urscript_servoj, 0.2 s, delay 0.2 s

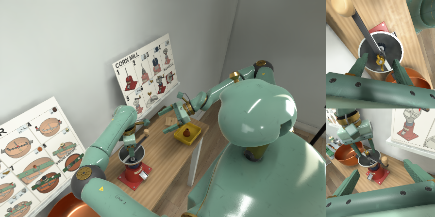R joints 118 65 -134 130 24 -12 -111, 454 -152 297, 54 70 -47, 79 -61 0, 109. L joints 90 11 -90 77 119 -107 -25, 502 19 225, 0 0 -100, -81 58 0, 60. Torso joints 391. Base. Camera 32 344 954, 49 -57 -66, -76 -65 0
servoj([2.0627, 1.1426, -2.3387, 2.2710, 0.4220, -0.2072, -1.9354]) # right
rq_move(3) # right
servoj([1.5696, 0.1904, -1.5702, 1.3521, 2.0831, -1.8630, -0.4400]) # left
rq_move(115) # left
set_torso([0.391])
set_base([0.000, 0.000, 0.0000])

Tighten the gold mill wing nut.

servoj([1.6192, 0.1867, -1.6416, 1.3513, 2.1116, -1.7979, -0.0022]) # left
rq_move(170) # left
set_base([0.000, 0.000, 0.0002])
